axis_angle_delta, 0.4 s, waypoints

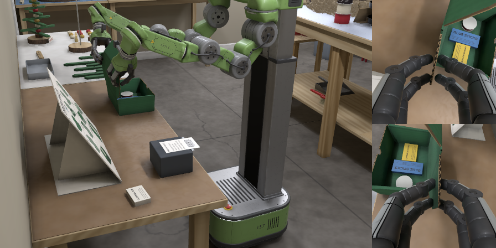R 661 -169 1005, 12 70 -71, 99 -1 16, 0, tips 19 -3 145, 18 9 146, -18 5 145, -18 -7 145. L 672 128 1008, 12 -56 -82, -98 -22 0, 5, tips 18 12 146, 18 -10 146, -18 -12 147, -18 9 146. Base. Camera 1067 1708 1574, -36 -83 -42, -92 40 1

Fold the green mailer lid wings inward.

right position: 0.0 0.0 0.0; rotation: 0.27 -0.94 0.20 0.2; thumb: 0.0 2.4 -1.6; index: 0.0 -4.3 -3.3; middle: 0.0 -3.8 -2.9; ring: 0.0 4.0 -3.0
left position: 0.0 0.1 -0.3; rotation: -0.98 -0.20 0.00 8.8; gripper: 0.0; thumb: 0.0 -1.2 -0.5; index: 0.0 1.7 -0.7; middle: 0.0 1.8 -0.8; ring: 0.0 -1.6 -0.8
base: 0.0 0.0 0.0
